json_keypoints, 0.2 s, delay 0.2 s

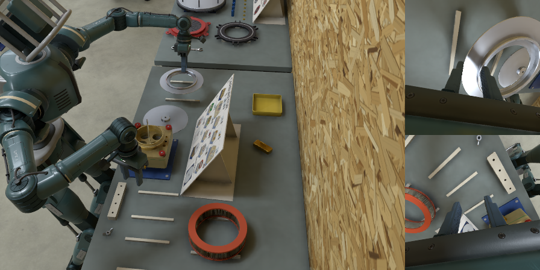R 420 -300 1020, 0 0 -100, -91 42 0, 42. L 475 469 926, 0 -29 -96, 0 -96 29, 32. Base. Camera 743 -1135 2019, -8 72 -68, 99 10 -1
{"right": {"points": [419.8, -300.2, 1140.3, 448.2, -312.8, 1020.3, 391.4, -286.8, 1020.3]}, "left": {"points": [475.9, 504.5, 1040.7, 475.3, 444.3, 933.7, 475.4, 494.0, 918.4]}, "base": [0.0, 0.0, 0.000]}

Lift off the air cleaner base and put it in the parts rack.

{"right": {"points": [419.6, -300.1, 1140.4, 448.0, -312.6, 1020.4, 391.2, -286.7, 1020.5]}, "left": {"points": [482.8, 540.5, 1003.5, 482.6, 495.5, 891.8, 482.6, 514.6, 885.9]}, "base": [0.1, 0.0, 0.000]}
